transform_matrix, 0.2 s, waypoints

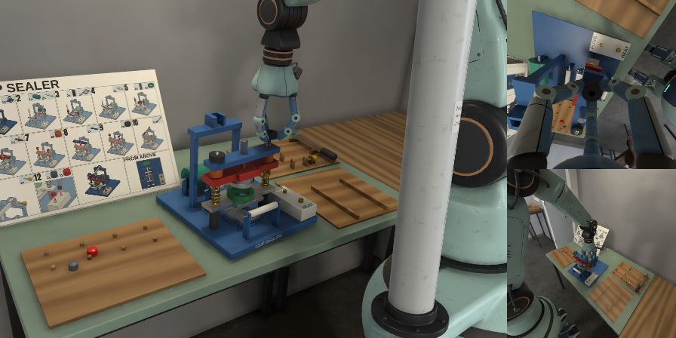R 406 28 208, 0 0 -100, -98 17 0, 25, tips 0 -20 146, 18 10 146, -17 10 146. Base. Camera -325 650 571, 71 -57 -43, -60 -80 7
matrix: -0.173 -0.985 0.004 0.406 -0.985 0.173 0.003 0.028 -0.004 -0.003 -1.000 0.208; gripper: 0.025; thumb: 0.000 -0.020 0.146; index: 0.018 0.010 0.146; middle: -0.017 0.010 0.146
base: 0.000 0.000 0.000

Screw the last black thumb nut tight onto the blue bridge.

matrix: -0.173 -0.985 0.001 0.406 -0.985 0.173 0.002 0.029 -0.002 -0.001 -1.000 0.207; gripper: 0.010; thumb: 0.000 -0.007 0.141; index: 0.002 0.001 0.138; middle: -0.003 0.002 0.139
